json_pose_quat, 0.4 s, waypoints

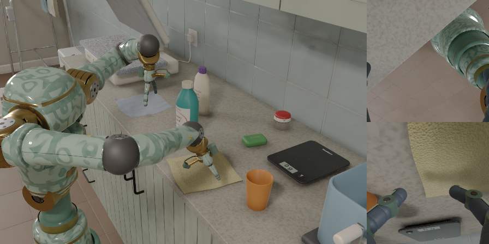R 476 119 53, 34 30 -89, -57 82 6, 32, tips 0 -22 96, 0 22 96. L 230 275 198, 0 0 -100, 0 -100 0, 83, tips 0 50 96, 0 -49 97. Camera 621 -768 707, -23 85 -48, 97 26 0
{"right": {"position": [0.476, 0.119, 0.053], "rotation": [0.213, -0.282, 0.931, 0.095], "gripper": 0.032, "thumb": [0.000, -0.022, 0.096], "index": [0.000, 0.022, 0.096]}, "left": {"position": [0.230, 0.275, 0.198], "rotation": [0.001, 1.000, 0.000, -0.001], "gripper": 0.083, "thumb": [0.000, 0.050, 0.096], "index": [0.000, -0.049, 0.097]}}

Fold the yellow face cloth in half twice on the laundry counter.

{"right": {"position": [0.475, 0.117, 0.010], "gripper": 0.033, "index": [0.000, 0.022, 0.097]}, "left": {"rotation": [0.000, 1.000, 0.000, -0.001]}}
